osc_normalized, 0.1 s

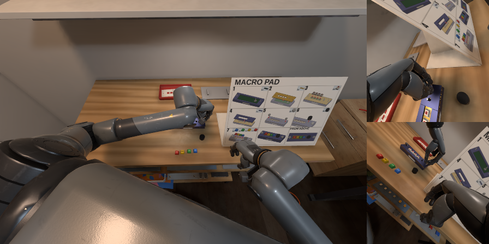R 370 -101 53, -5 -3 -100, 85 52 -5, 31, tips 17 23 123, 26 71 125, 6 71 125, -13 40 67. L 509 83 50, 0 0 -100, -88 48 0, 3, tips 16 -36 123, 24 -57 125, 6 -56 124, -13 -42 57. Head 22 56. Camera 116 27 596, 52 21 -83, 37 -93 0

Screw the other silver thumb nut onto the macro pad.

[0.000, 0.000, 0.000, 0.000, 0.000, 0.000, 0.35, 0.000, 0.000, 0.000, 0.000, 0.000, 0.000, 0.000, 0.000, 0.000, 0.000, 0.000, 0.000, 0.000, 0.000, -0.004, 0.000, 0.000, 0.000, 1.00, 0.009, 0.001, 0.001, -0.001, 0.008, -0.005, 0.000, 0.000, 0.000, 0.000, 0.000, 0.000, 0.000, 0.000]
